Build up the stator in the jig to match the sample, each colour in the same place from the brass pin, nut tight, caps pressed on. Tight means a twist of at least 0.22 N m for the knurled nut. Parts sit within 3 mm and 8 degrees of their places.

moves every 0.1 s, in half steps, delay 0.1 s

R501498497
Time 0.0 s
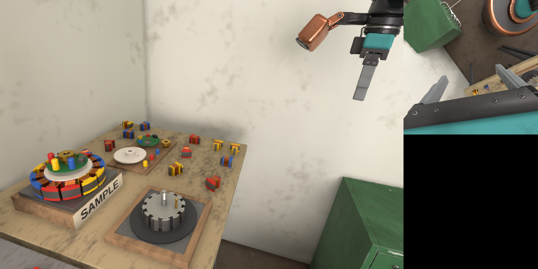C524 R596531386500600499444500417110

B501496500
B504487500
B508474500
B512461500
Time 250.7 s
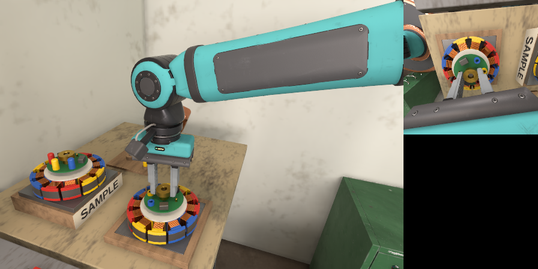C524 R486581349499600500404499529031

R499498498500616500500
R500498500500616500500
R500498500500616500500
R500500500500612500500
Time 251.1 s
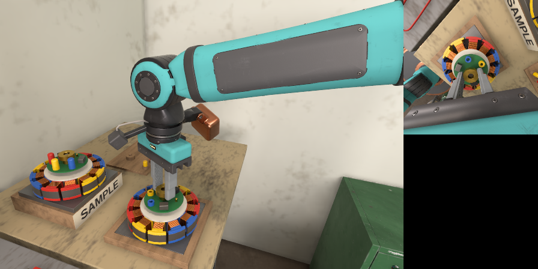C524 R486581349500600501440499580031

R500500500500604500500
R500500500500592500500
R500500500500572500500
R500500500500554500500
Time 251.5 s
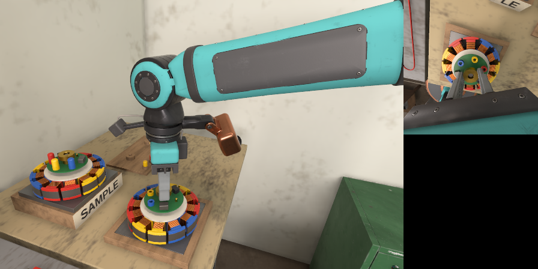C524 R485581349500600501496499600031

R500500500500536500500
R500500500500522500500
R500500500500512500500
hold
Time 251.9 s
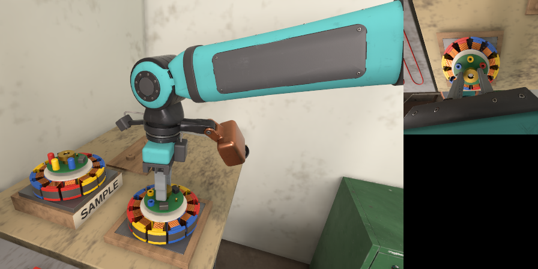C524 R485581349500600501511499599031

hold
hold
hold
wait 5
R500500500500498500515
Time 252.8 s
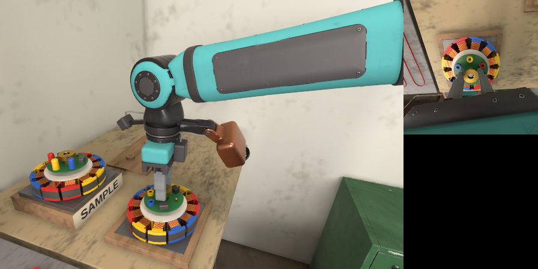C524 R485581349500600501513499599031

R500500500500498500512
hold
hold
hold
hold
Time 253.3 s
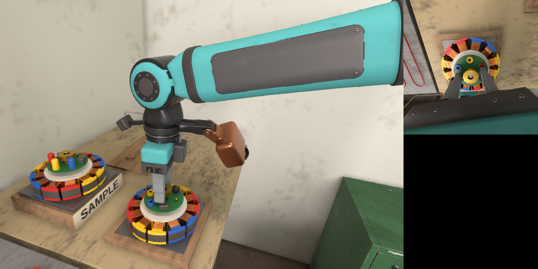C524 R485582349500600500513500599043

R501496497500486500500
R501496497500468500500
R501498497500444500500
R502498499500422500500
R502498499500400500500
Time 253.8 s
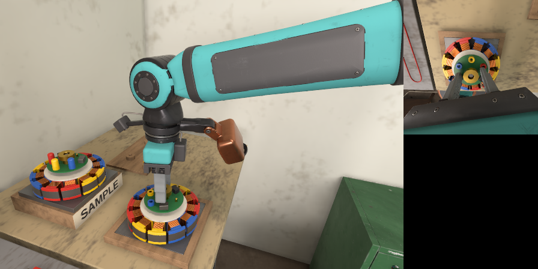C524 R485581349500600500494500600043

R504498499500382500500
R503498497501370502500
R504498499501364502500
R504498499501362502500
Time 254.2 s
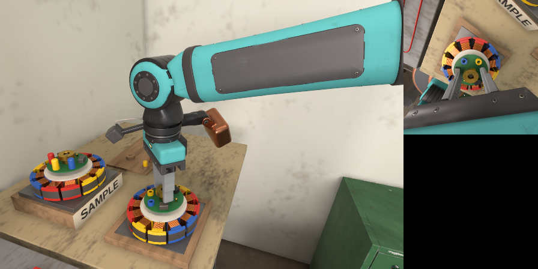C524 R485581349500600500437500577043

R504498499500360500500
R502498499500360500500
R502498499500360500500
R502498499501362502500
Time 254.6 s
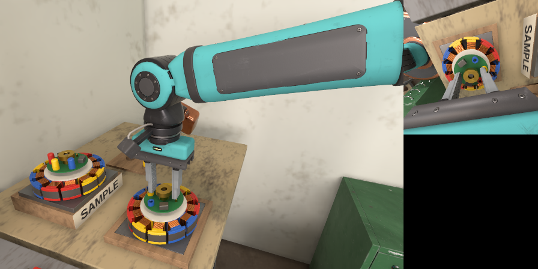C524 R486581349500600500400500503043

R504498499501362502500
R504498499501362502500
R502498499500362500500
R503498501498362501500
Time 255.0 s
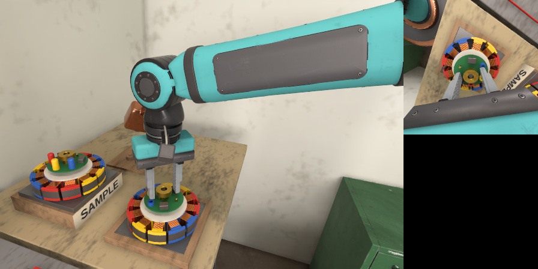C524 R486581349500600500419500441043

R503498501498362501500
R503498501498362501500
R503498501500362500500
R500498500500362500500
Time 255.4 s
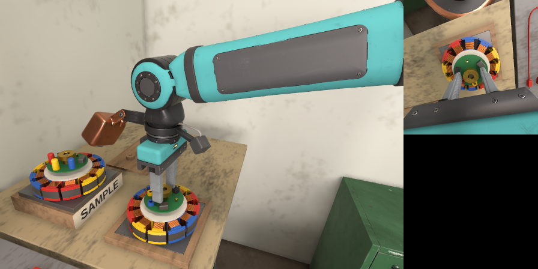C524 R486581350500600500481500402043

R500498500500360500500
R500498500498360501500
R503498501498362501500
R503498501498362501500
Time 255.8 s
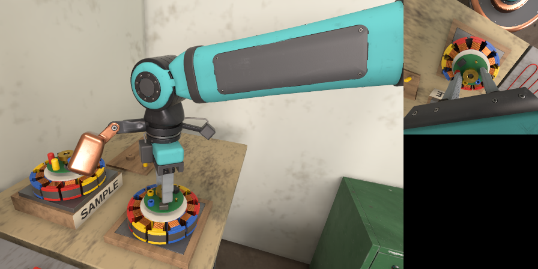C524 R486581350500600500554500416043

R502498499500362500500
R500498500500362500500
R500498500499362498500
R500498500499362498500
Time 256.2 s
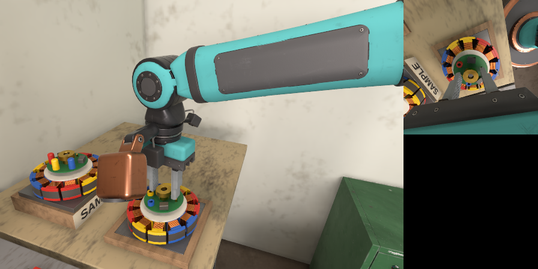C524 R486581350500600500597500475043

R500498500499364498500
R499496498500374500500
R499496498500388500500
R501496497500412500500
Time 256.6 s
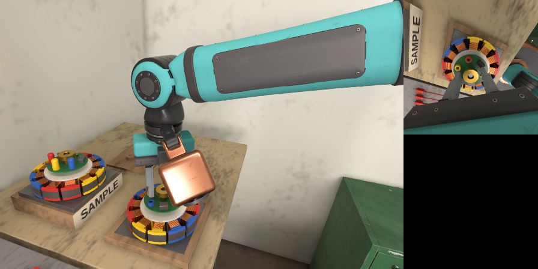C524 R485581350500600500585500552043

R502498499500434500500
R502498499502458499500
R502498499502474499500
R502498499502486499500
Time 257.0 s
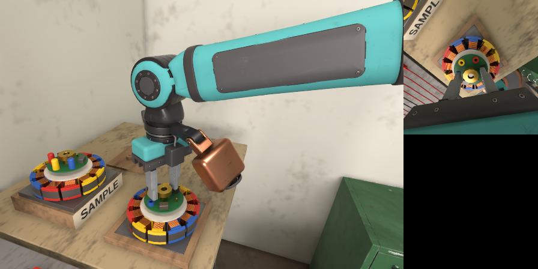C524 R485581350500600500567500574043

hold
hold
R502498499500500500460
R502498499500500500460
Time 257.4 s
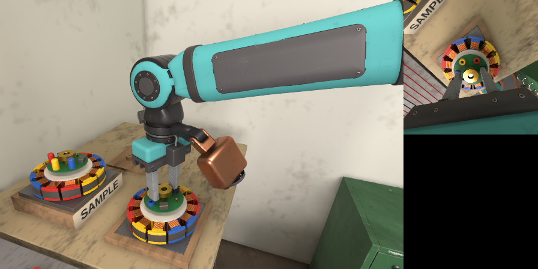C524 R485581350501600501564499577033

R502498499500500500467
hold
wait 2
R502498499500510500500
R502498499500522500500
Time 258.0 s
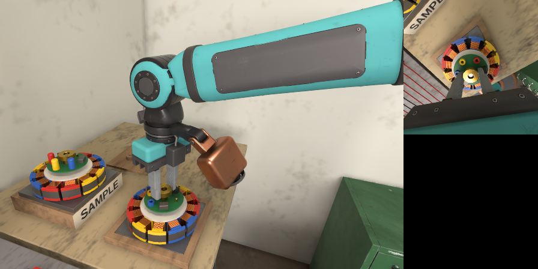C524 R485581350501600501565499576033

R502498499500538500500
R502498499500552500500
R502498499500568500500
R502498499500582500500
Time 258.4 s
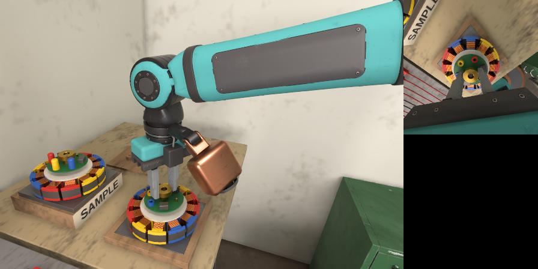C524 R485581350501600500584499554033

R502498499500590500500
R502498499501592502500
R502498499501592502500
R502498499501594502500
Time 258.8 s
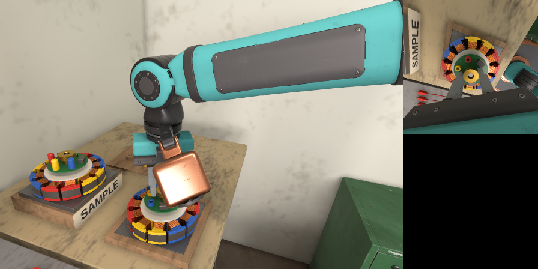C524 R485581350501600500599499513033

R502498499500594500500
R502498499500594500500
R502498499500594500500
R502498499500594500500
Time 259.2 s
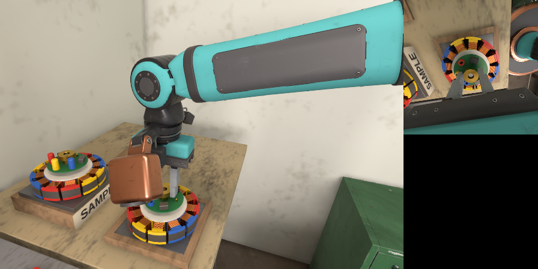C524 R486581350501600500593499463033

R504498499500594500500
R504498499500594500500
R504498499500594500500
R504498499500594500500
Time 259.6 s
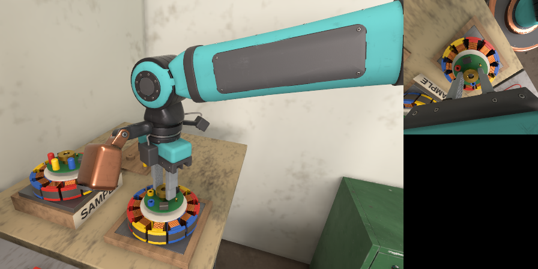C524 R486581350501600499557499418033

R503498497500594500500
R503498497500592500500
R503498497500584500500
R504498499500574500500
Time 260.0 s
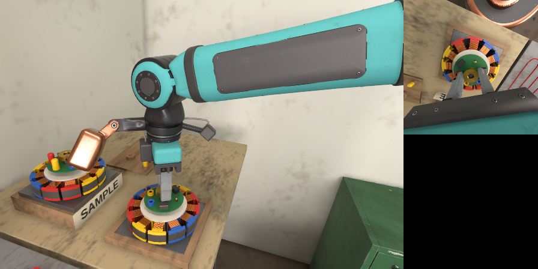C524 R486581350500600499512499401033

R502498499500558500500
R502498499500544500500
R502498499502530499500
R502498499502518499500
